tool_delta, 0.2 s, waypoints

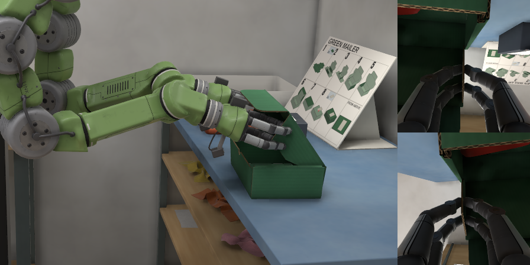R 202 389 1388, 95 29 9, -8 -4 100, 0, tips 18 -7 146, 18 5 146, -18 7 145, -18 -5 146. L 172 387 1610, 94 29 16, -18 3 98, 0, tips 19 5 145, 18 -7 146, -18 -7 146, -18 5 146. Base. Camera 531, 1 27 96, 100 -5 0

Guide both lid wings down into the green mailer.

R520499496499481500500t500531479i500459467m500461470r500541467 L520503496501480499501t500472481i500540469m500540468r500458467 B500500500
